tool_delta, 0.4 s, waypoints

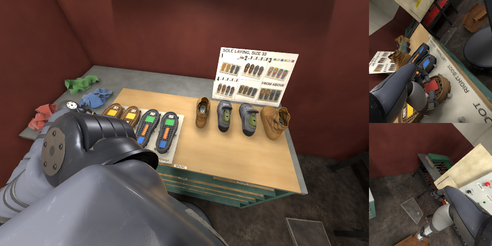R 561 278 -105, 0 100 0, 94 0 34, 96, tips 15 -12 123, 21 106 124, 4 106 125, -13 107 122, -28 104 102. L -330 582 358, 10 98 19, -97 6 22, 13, tips 18 -27 107, 18 -65 108, 6 -44 64, -10 -42 57, -21 -41 52. Base. Head 45 53. Camera 642, 0 80 60, 100 0 0

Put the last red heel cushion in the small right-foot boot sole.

R500500500t500500500 L499500503500500501487t500496498i501504498m500500500r500500500l500501501 B500500500
